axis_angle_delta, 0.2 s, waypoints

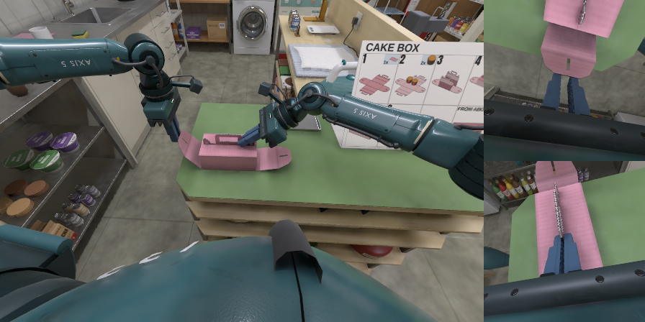R 493 91 956, -13 76 -64, 99 17 0, 3. L 465 275 971, 1 -3 -100, -99 -17 0, 12. Base. Head 12 49. Camera 105 15 1331, 64 13 -76, 20 -98 0

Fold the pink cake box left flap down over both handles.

right position: 0.0 0.0 -0.1; rotation: -0.77 -0.13 0.62 0.9; gripper: 0.3
left position: 0.4 -2.7 0.7; rotation: 0.90 0.40 -0.14 0.5
base: 0.0 0.0 0.0
head: 0.1 0.0
